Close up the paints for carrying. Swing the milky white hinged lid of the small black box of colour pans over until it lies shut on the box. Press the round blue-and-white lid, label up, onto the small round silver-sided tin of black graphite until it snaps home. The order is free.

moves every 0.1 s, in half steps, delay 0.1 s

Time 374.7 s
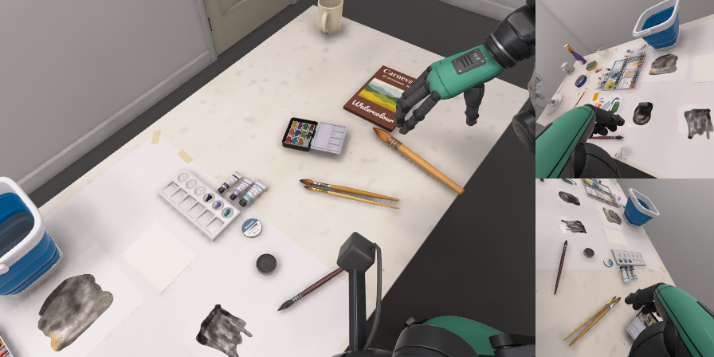C555 R563624359500600501400500497096t515488623i521606624m504606625r487607622l472604602e627648373 L489613255500600500600500505096t515512623i521394624m504394625r487393622l472396602e550620204

hold
R492508514500502504500t500506501i500494501m500494500r500494500l500496502e516506493
R477524535502504513500t500511501i500489501m500488500r500488500l500491504e542512485
R460542562504508521500t500511501i500488501m500488500r500488500l500492504e563522473
R450558584507510527500t500512500i500488500m500488500r500488500e559538461
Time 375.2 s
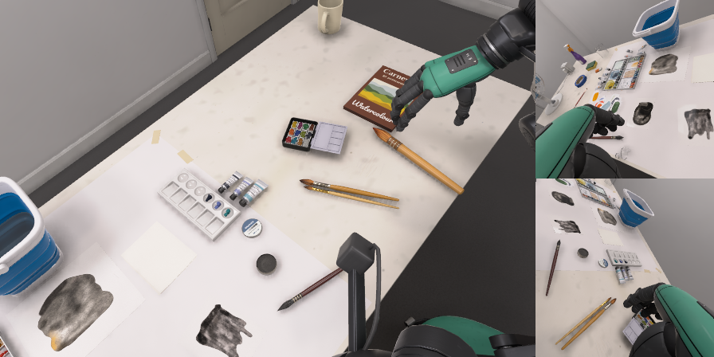C555 R559627363495600501400495498086t515496624i521597626m504598625r488598622l472598605e631649372 L489613255500600500600500505096t515512623i521394624m504394625r487393622l472396602e550620204

R443566594506510532500t500512500i500489500m500488500r500488500l500495503e543550449
R441576595508510533500t500512500i500489500m500488500r500488500l501490503
R441580591508512533500t500513500i500489500m500488500r500488500l501492502 L500498500
R443586587510512534500t500511500i500489500m500488500r500488500l500490501
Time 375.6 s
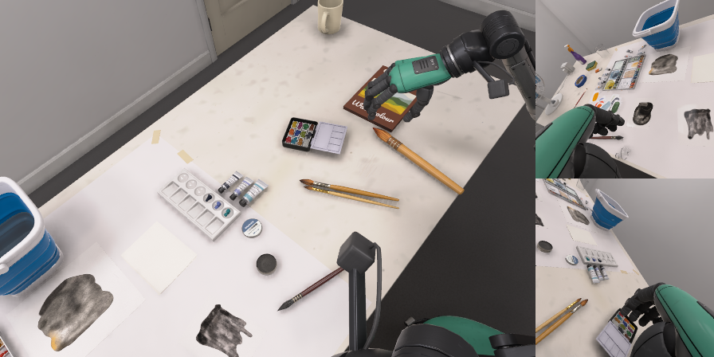C555 R545642384473596506404472505054t515512624i521581626m504581625r488581622l473585610e640660361 L489613255500600500600500505096t515512623i521394624m504394625r487393622l472396602e550620204

R449592581510512534500t500510500i500488500m500488500r500488500l499493499
R453602574511512532500t500509500i500494500m500495500r500495500
R466598557510512530500t500504500i500494500m500495500r500495500l499493499
R480586533509510524500t500503500m500497500l500496500
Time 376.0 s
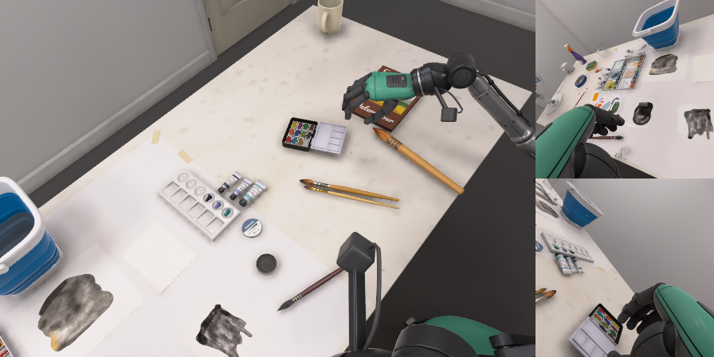C555 R535661398454588514412453510033t515523624i521571626m504571625r488571622l472577609e640669349 L489613255500600499600500505096t515512623i521394624m504394625r487393622l472396602e550620204

R492556514507506516500t500500499i500498500m500499500l500494500
Rt500507499i500495499m500498499l500496500
R500504500t500502500i500500499m500499500l500498500
Rt500503500i500498500m500498500l500498500
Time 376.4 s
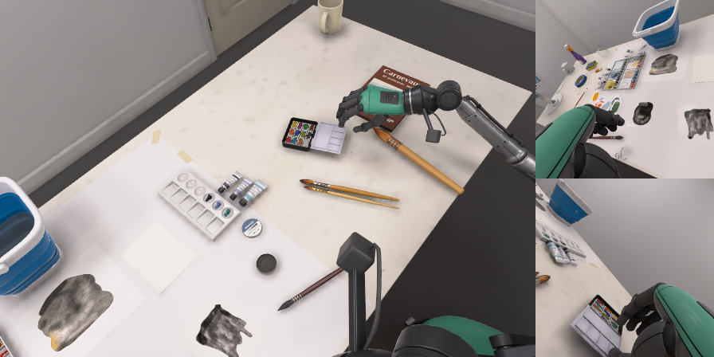C555 R534668400449584518416446510025t515527624i521566625m504568625r488569622l472572609e641673343 L489613255500600500600500505096t515512623i521394624m504394625r487393622l472396602e550620204

Rt501507498i500497499m500497499l500499500
R498504499t500499500i500501500m500500501
R493526500m500501500
R487546502
R485552502
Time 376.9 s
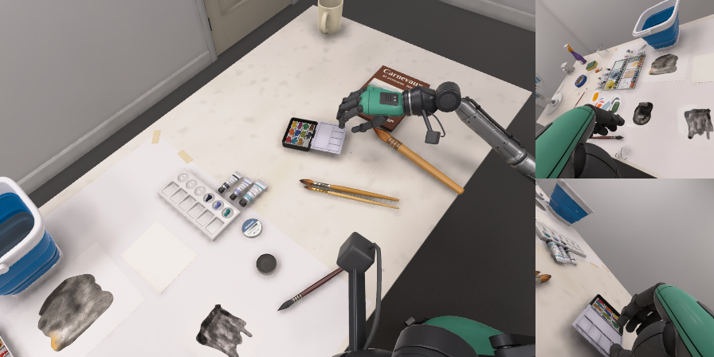C555 R533671400449584518416447510025t515527624i521567625m504568625r488569622l472571609e640673342 L489613255500600500600500505096t515512623i521394624m504394625r487393622l472396602e550620204

R482542503
R481524505
R480508507
R484496507
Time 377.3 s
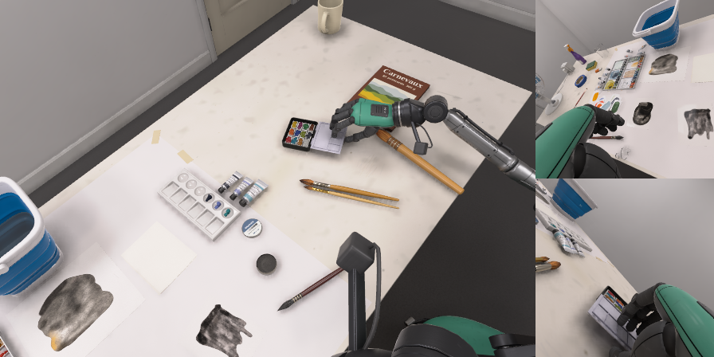C555 R529678401449584518416446510027t515526624i521568625m504568625r488569622l472571609e638674342 L489613255500600500600500505096t515512623i521394624m504394625r487393622l472396602e550620204

R488488504
R488478504
R484466504498500499500
R475456506494502487500
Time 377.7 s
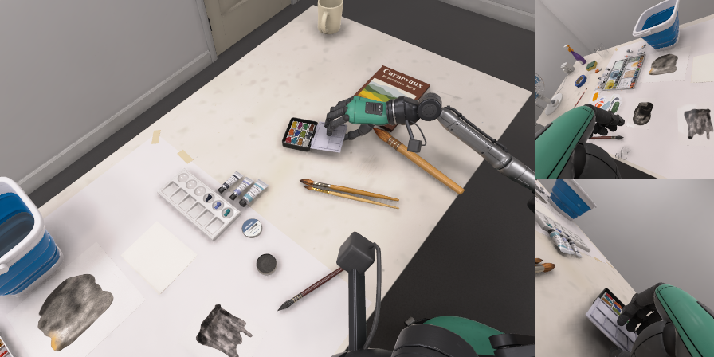C555 R526675402449584518416446510027t515526624i521568625m504568625r488569622l472571609e635673345 L489613255500600500600500505096t515512623i521394624m504394625r487393622l472396602e550620204

R465450507488502477500
R458450512486504468500
R451456515486506466500
R446466516487508464500
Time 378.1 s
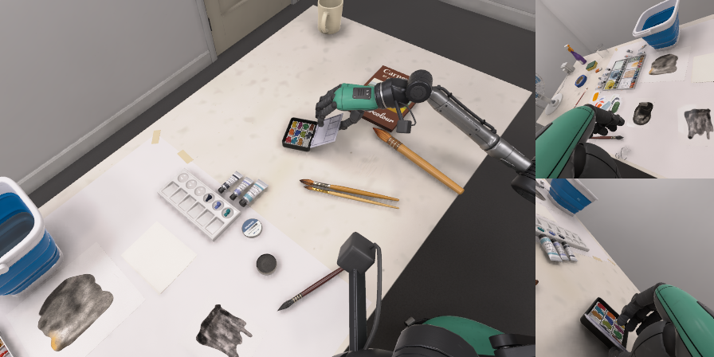C555 R520667404464592512409462516027t515526624i521568625m504568625r488569622l472571609e625665360 L489613255500600500600500505096t515512623i521394624m504394625r487393622l472396602e550620204

R444478515485508463500
R442500514487506464500
R444516515487506464500
R452526513487506467500
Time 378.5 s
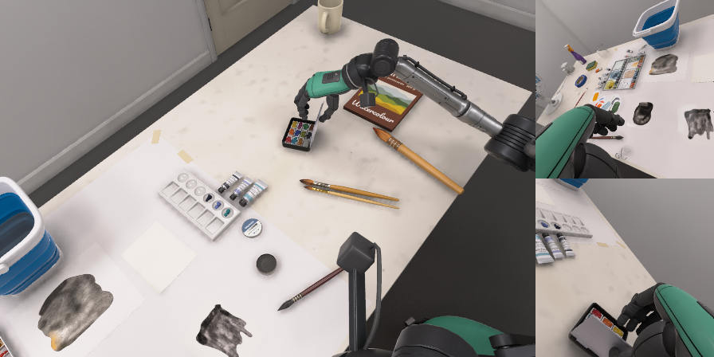C555 R510664407489599504403488523027t515526624i521568625m504568625r488569622l472571609e609649372 L489613255500600499600500505096t515512623i521394624m504394625r487393622l472396602e550620204

R462524512489506468500
R470524508489506468500
R474520505491506469500
R476516504492506467500
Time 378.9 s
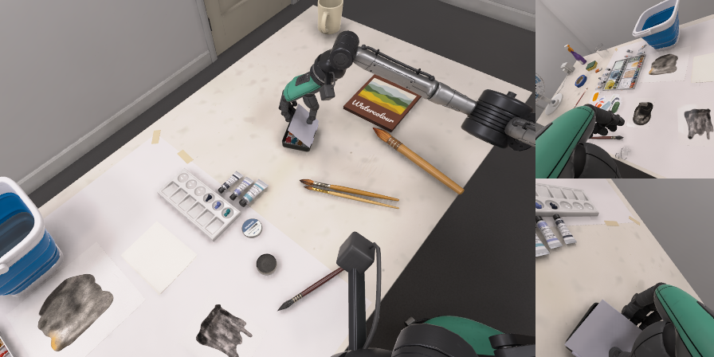C555 R504669410513599495405514528027t515526624i521568625m504568625r488569622l472571609e594639373 L489613255500600499600500505096t515512623i521394624m504394625r487393622l472396602e550620204

R476514504492506470500
R474510505495504478500
R475508503498502487500
R478506505
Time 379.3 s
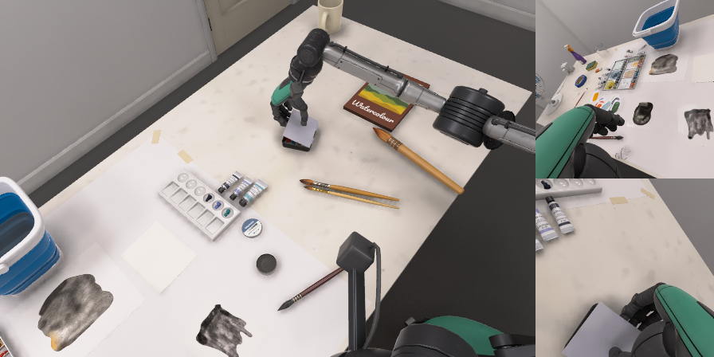C555 R501672411531594488411533531027t515526624i521568625m504568625r488569622l472571609e577631367 L489613255500600499600500505096t515512623i521394624m504394625r487393622l472396602e550620204

R481504505
R483500506
R484496504
R485488505504498509500
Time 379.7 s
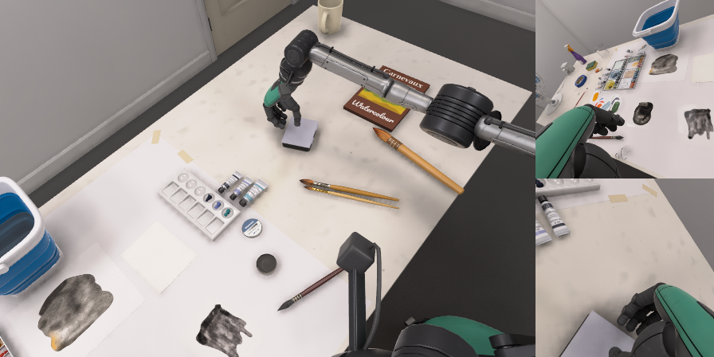C555 R497673412532594488411534531027t515526624i521568625m504568625r488569622l472571609e571626364 L489613255500600499600500505096t515512623i521394624m504394625r487393622l472396602e550620204

R489480503506496517500
R498464503508496526500
R503456502507496527500
R505466499505496519500
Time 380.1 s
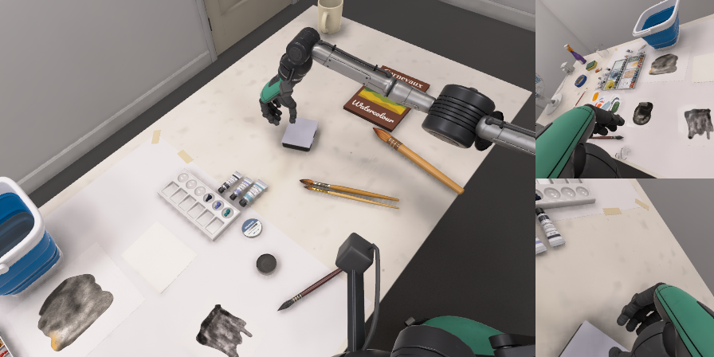C555 R495668413520598494407521530027t515526624i521568625m504568625r488569622l472571609e580632369 L489613255500600500600500505096t515512623i521394624m504394625r487393622l472396602e550620204

hold
hold
hold
hold
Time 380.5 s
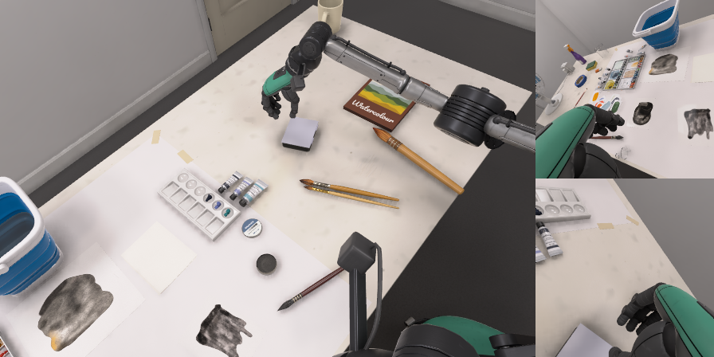C555 R495665413515599495405515529027t515526624i521568625m504568625r488569622l472571609e582633370 L489613255500600500600500505096t515512623i521394624m504394625r487393622l472396602e550620204

Rt500498501i500503501m500499500
Rt500490502i499513503m500490494r500494497l500498499
Rt500477502i497525502m501481477r501480484l503484494
Rt500469499i495531498m502477458r502472464l507470477
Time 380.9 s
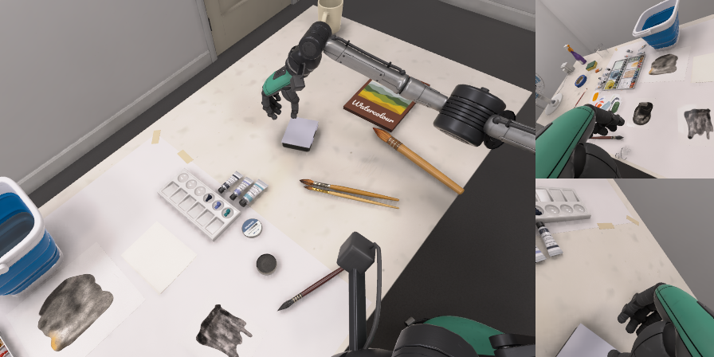C555 R495665413515599495405516529038t515516626i520581628m505557617r488560617l473566608e582633370 L489613255500600500600500505096t515512623i521394624m504394625r487393622l472396602e550620204

Rt500472497i495525496m501487463r502480455l506472460
Rm501495477r501492466l503487461
Rm501498492r501499483l500498474
Rm501499494r500500496l500500492
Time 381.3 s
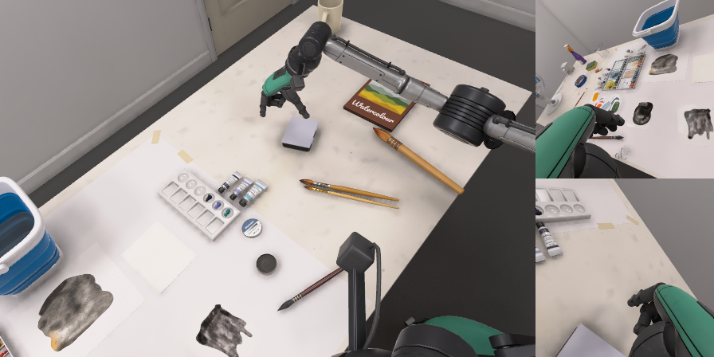C555 R495665413515599495405516529071t515488623i515606624m506543579r490540571l479539564e582633370 L489613255500600500600500505096t515512623i521394624m504394625r487393622l472396602e550620204

Ri500496501m500501496r500500495l500500496
R494498483499494502500t500505501i500489502m500501497l500500498
R486498454501482503500t500511502i500484500
R476500420501468505500t500512501i500486495
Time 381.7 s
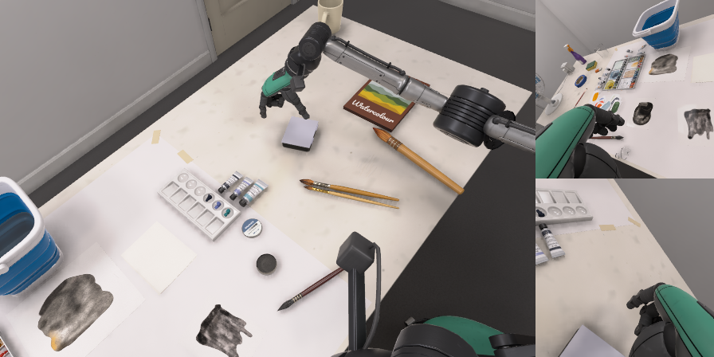C555 R494665409514599496404515524061t515493624i515595625m506543575r490540567l478539560e583634370 L489613255500600499600500505096t515512623i521394624m504394625r487393622l472396602e550620204

R469502393501458505500t500511499i500488489
R462504377499454506500t500510494i500495492
R461504374498452508500t500510490i500498496
R461508374498452508500t501511498i500493498m500500499r500500499l500500499
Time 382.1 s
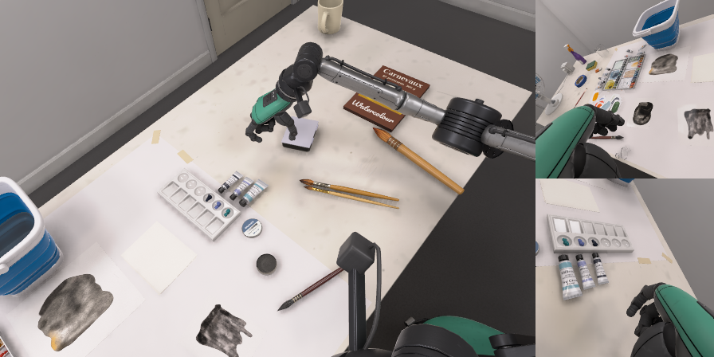C555 R486666387510599501401510494040t515508620i515583616m506543575r490540566l479539560e582640366 L489613255500600499600500505096t515512623i521394624m504394625r487393622l472396602e550620204

R463510375498452508500t500497503i500500499m500501500l501500500
R460514376498452508500t500498499i500501499m500501500
R461518379496452507500t500501496i500501500m499500500
R463528380496452507500t500513495i501491499m500500497r500501498l500500498
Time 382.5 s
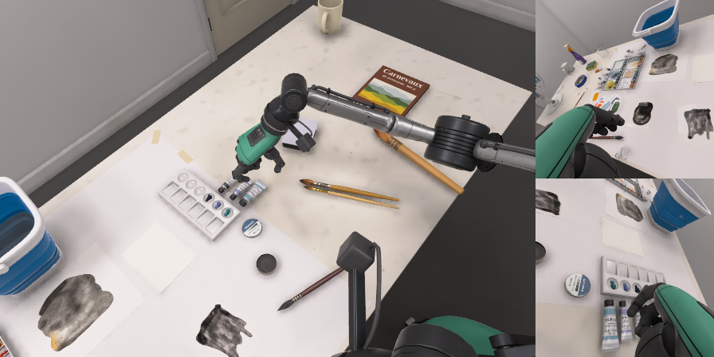C555 R478669362505600502408505461038t516510618i515582615m506544574r490540566l479539559e576644359 L489613255500600499600500505096t515512623i521394624m504394625r487393622l472396602e550620204

R464538385496452507500t500502497i500499500m500499500r500501500l499500500
R472548406496458507500t500503500i500497499m500500499r500500499l500500499
R482552440497466505500t499494497i499507500m500500502r500500501l500500501
R491540472498480503500
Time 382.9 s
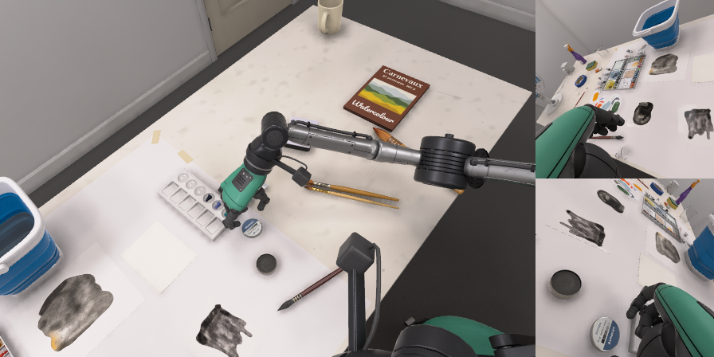C555 R472678344501600501423501436031t515514616i515578614m506544573r490540565l478539559e569646351 L489613255500600500600500505096t515512623i521394624m504394625r487393622l472396602e550620204

R496520491r500500501
R501504498499498502500t500498499i500501500
hold
hold
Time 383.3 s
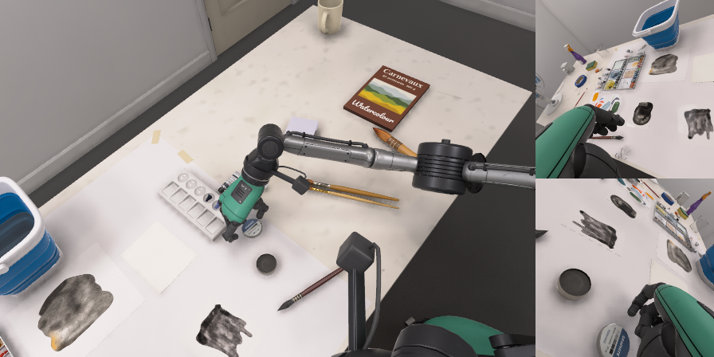C555 R471680342500600501426500433037t515511613i515583614m506544574r490540566l478539559e569647350 L489613255500600500600500505096t515512623i521394624m504394625r487393622l472396602e550620204

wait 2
R502500501
R505500503498500499500
R509502505
R509502505
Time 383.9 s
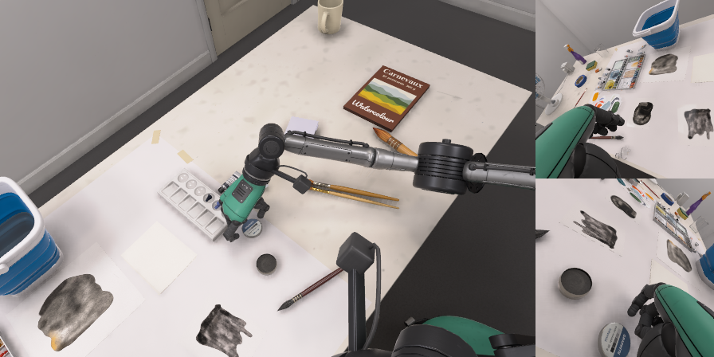C555 R472680343500600500426500433038t515510613i515583614m506544574r490540566l478539559e569647350 L489613255500600500600500505096t515512623i521394624m504394625r487393622l472396602e550620204

R508504502
R504506500
R502510501
R500512500
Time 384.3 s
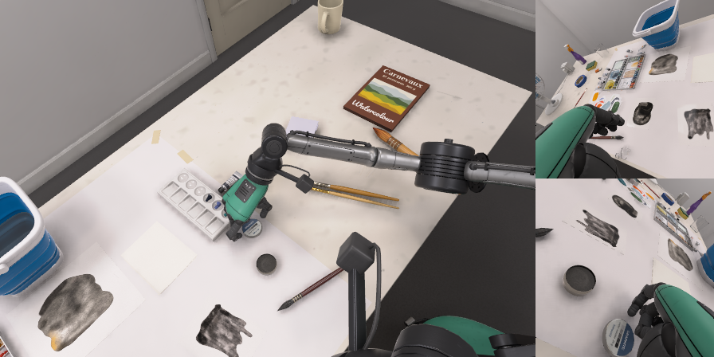C555 R473682343500600500426500433038t515510613i515583614m506544574r490540566l478539559e570648351 L489613255500600500600500505096t515512623i521394624m504394625r487393622l472396602e550620204

R500512500
R500510500
R500498500
hold
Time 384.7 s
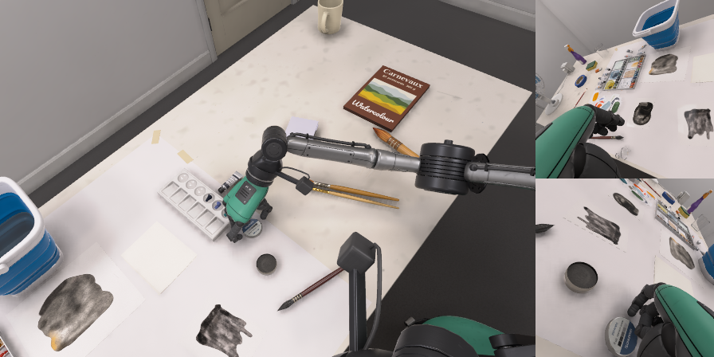C555 R473683343500600500426500433037t515511613i515583614m506544574r490540566l478539559e570648350 L489613255500600500600500505096t515512623i521394624m504394625r487393622l472396602e550620204

hold
R500500500
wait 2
Rt500501499i500499499
R500502500t501506494i501495493
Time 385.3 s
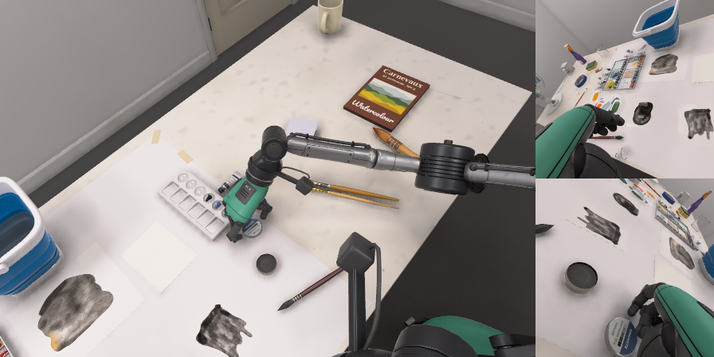C555 R473683343500600500426500433037t515511613i515582614m506544574r490540566l478539559e570648350 L489613255500600500600500505096t515512623i521394624m504394625r487393622l472396602e550620204

R500506500
R503508499i501496495
R503506499t501504498i501496499
R500504500t501505499i501495500
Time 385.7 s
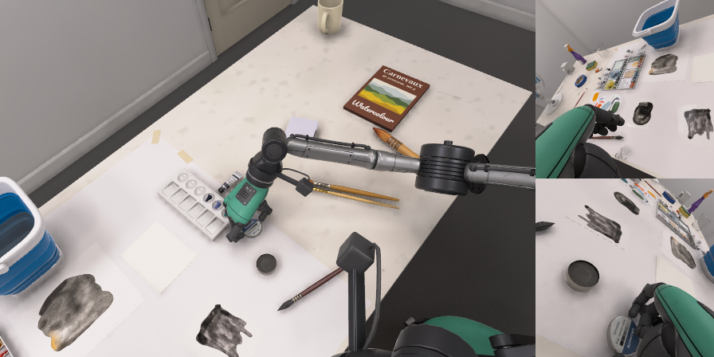C555 R473685343500600500426500433028t516517607i516577607m506544574r490540566l478539559e571649350 L489613255500600500600500505096t515512623i521394624m504394625r487393622l472396602e550620204

R500504500
Rt500502500i500499500m500500499
Rt500504499i500497499m500500497r500500497l501500498
hold
R500502500t500505499i500496499m500500497r500500497l501500497
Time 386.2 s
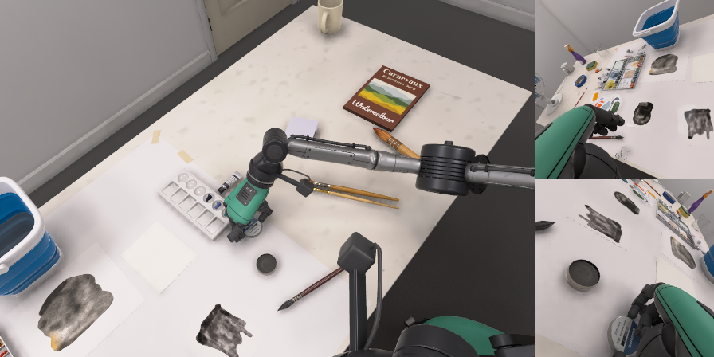C555 R473685343500600500426500433027t516518607i516576607m506544573r490540565l479539559e571649350 L489613255500600500600500505096t515512623i521394624m504394625r487393622l472396602e550620204

Rt500504499m500500497r500500497
R500498500m500500497l500500498
R500490500m500500497r500500497l500500498
R498474499499500497500
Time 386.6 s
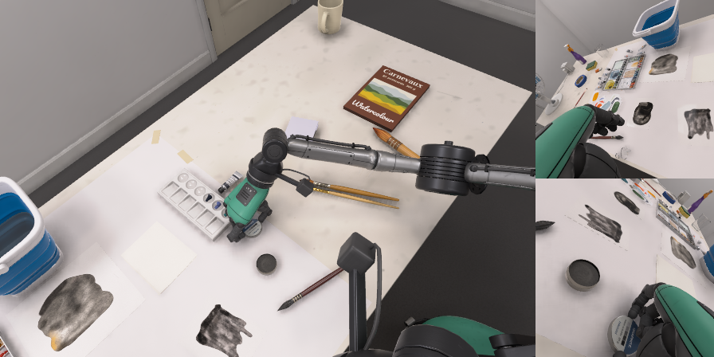C555 R473685343500600500426500433026t516518607i516576607m506544569r490540561l479539556e571649350 L489613255500600500600500505096t515512623i521394624m504394625r487393622l472396602e550620204

R498454496497500493500i501495499m500500497r500501498l501501498
R495442481495500490500
R491436457490500485500
R492456435490500482500m500501498r500501498l500501499
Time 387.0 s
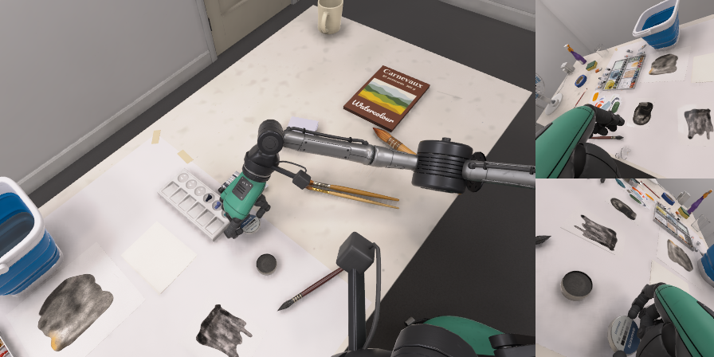C555 R473677342504600498426501433026t516519607i516576607m506544566r490541559l479540554e568645350 L489613255500600499600500505096t515512623i521394624m504394625r487393622l472396602e550620204

R499490420490500482500
R512522426491500483500
R518532448491500488500
R518526474495500492500
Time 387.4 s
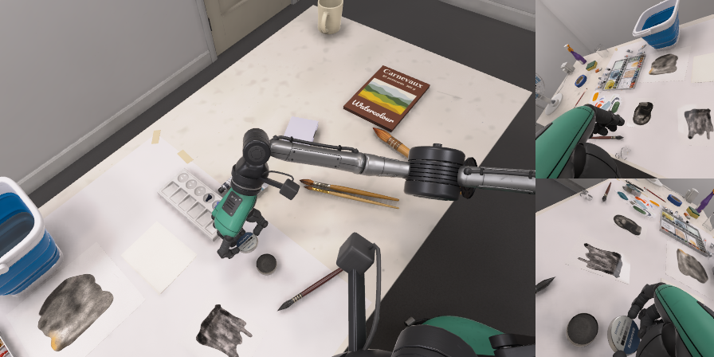C555 R474675326517598491426506433026t516519607i517576607m506545564r490542558l479541552e563645343 L489613255500600500600500505096t515512623i521394624m504394625r487393622l472396602e550620204

R511514490498500496500
hold
hold
hold
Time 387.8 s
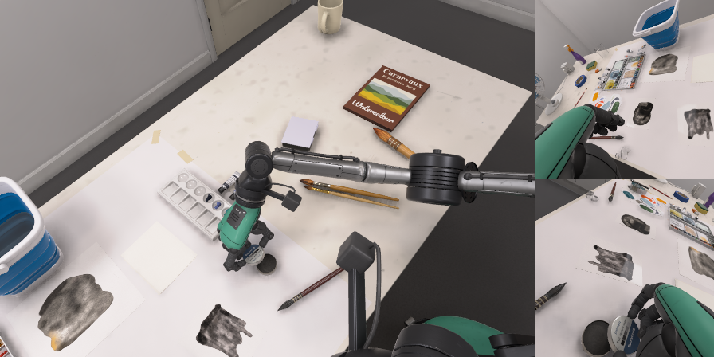C555 R475677324519597489426507433026t516519607i517576607m506545564r490542557l479541552e564646343 L489613255500600500600500505096t515512623i521394624m504394625r487393622l472396602e550620204

R503502499
R507504497
R509506496499500502500
R511506497
R511506497
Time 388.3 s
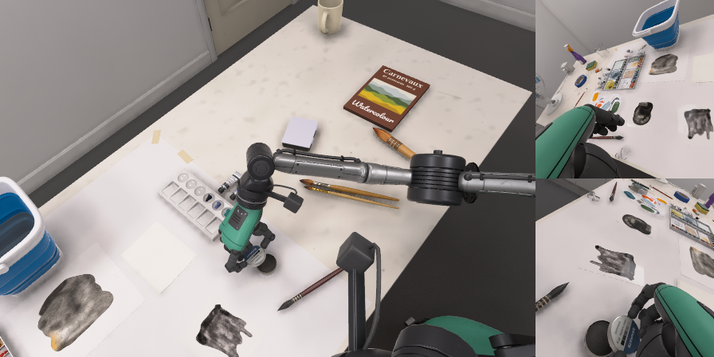C555 R477678324519598488426506433026t516519607i517576607m506545564r490542557l479541552e565648344 L489613255500600500600500505096t515512623i521394624m504394625r487393622l472396602e550620204

R509506496
R508504495
R509504496
R509504496501502503500
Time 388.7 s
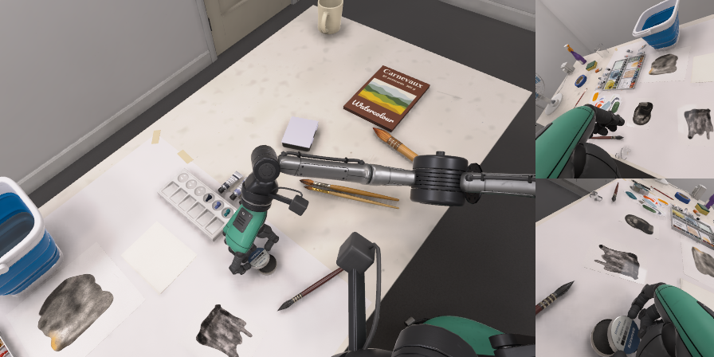C555 R478679323519598488426506432026t516519607i517576607m506545564r490542557l479541552e567650344 L489613255500600500600500505096t515512623i521394624m504394625r487393622l472396602e550620204

R509504496
R509504496
R510504495
R510504495
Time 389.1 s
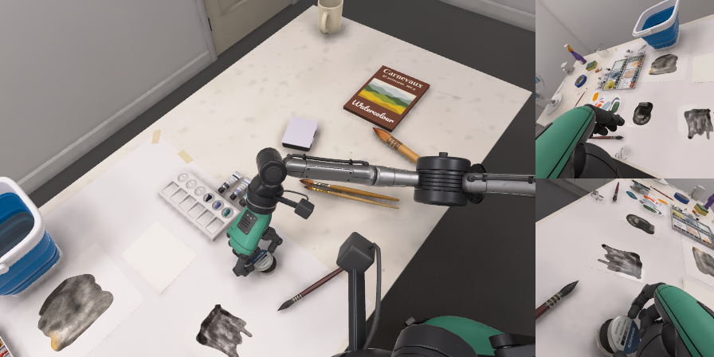C555 R480681322517598489426505433026t516519607i517576607m506545564r490542557l479541552e569652345 L489613255500600500600500505096t515512623i521394624m504394625r487393622l472396602e550620204

R510502495
R509502496
R508500495501500503500
R507502497505500510500
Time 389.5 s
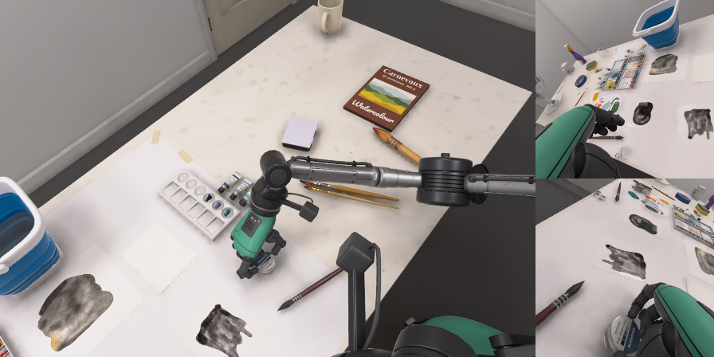C555 R482681321517598489426505433026t516519607i517576607m506545564r490542557l479541552e571653346 L489613255500600500600500505096t515512623i521394624m504394625r487393622l472396602e550620204

R507502497510500518500
R507502497513500524500
R507504497513500524500
R504506498509500517500
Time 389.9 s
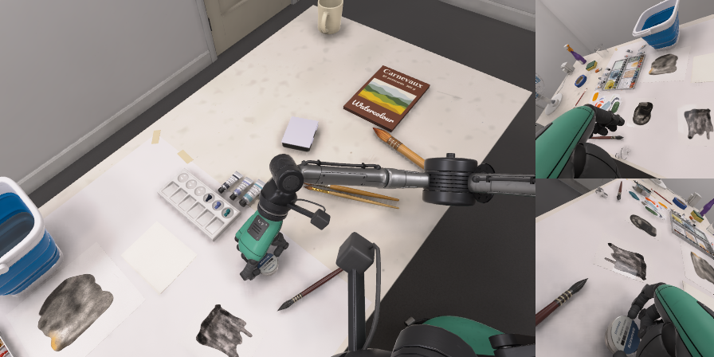C555 R482682321504600496425501433026t516519607i517576607m506545564r490542557l479541552e578657349 L489613255500600500600500505096t515512623i521394624m504394625r487393622l472396602e550620204

R501508498
R500508500
R500510500
hold
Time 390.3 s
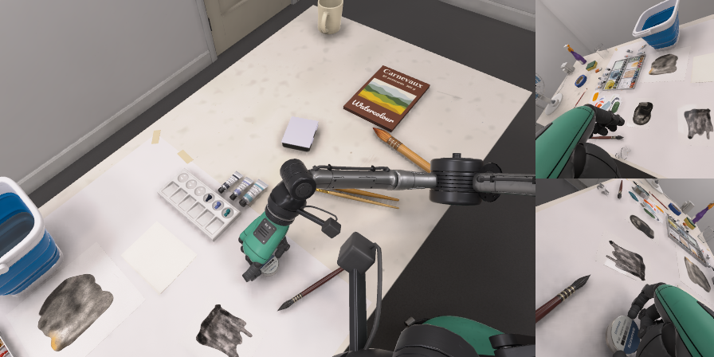C555 R482683320499600499426498433026t516519606i517576607m506545564r490542557l479541552e579658349 L489613255500600500600500505096t515512623i521394624m504394625r487393622l472396602e550620204

R500500500500500500500
hold
hold
hold
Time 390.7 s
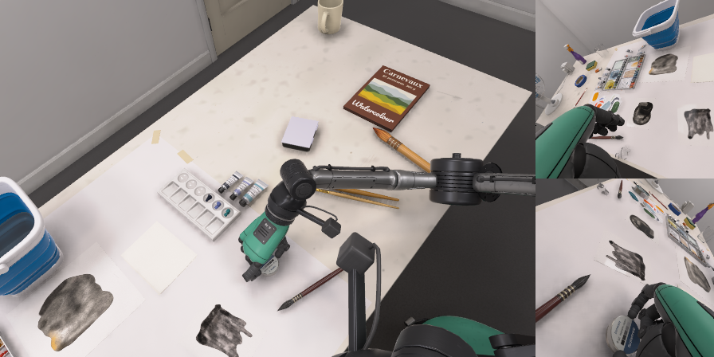C555 R482683321499600499425498433026t516519606i517576608m506545564r490542557l479541552e579658349 L489613255500600500600500505096t515512623i521394624m504394625r487393622l472396602e550620204

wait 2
R500498500t500503500r499501500
R502496501t500501500i500498499
R500490500t500499500i500501500r500499500
R500484500t499499500r501499500
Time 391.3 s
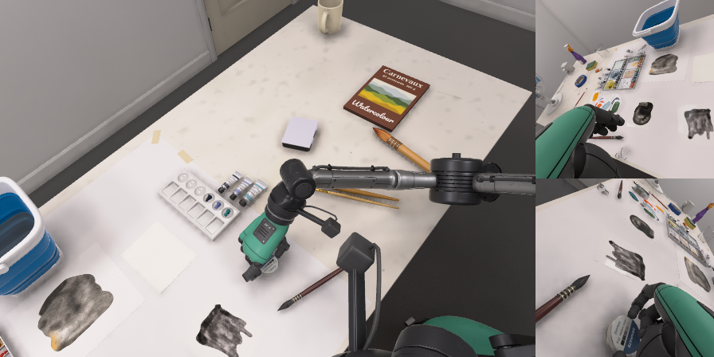C555 R482683321499600499426498433027t516518607i516576607m506545564r490542558l479541552e579658350 L489613255500600500600500505096t515512623i521394624m504394625r487393622l472396602e550620204

R500472500t500498500i500503500
R502462501t499495504i499505504m500499503r500500502l500500502
R500438507t500491511i499510513m500499505r500499504l501498503
R501418517501498498500t499491512i499508512m500499507l501497503
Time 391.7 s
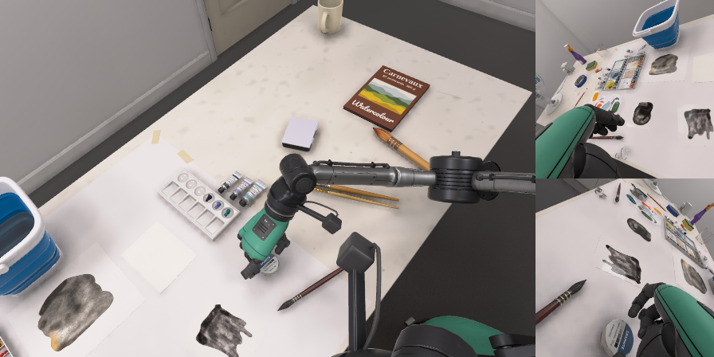C555 R482677321499600499425498433032t516515609i516580610m506544566r491541559l479541553e577656350 L489613255500600500600500505096t515512623i521394624m504394625r487393622l472396602e550620204

R503404534m500500506r500498503l500498503
R505406550m500500505r499500502
R505426557r499500502l500500502
R507450551500500500500r500500502
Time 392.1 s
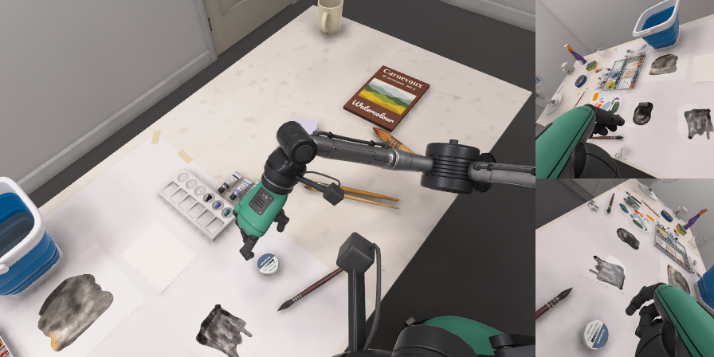C555 R483659328499600499426499433043t515507620i515587620m506544573r490540563l479538557e574648354 L489613255500600500600500505096t515512623i521394624m504394625r487393622l472396602e550620204

R505476531r500500502l500500502
R502490513r500500502
hold
Rl500501501
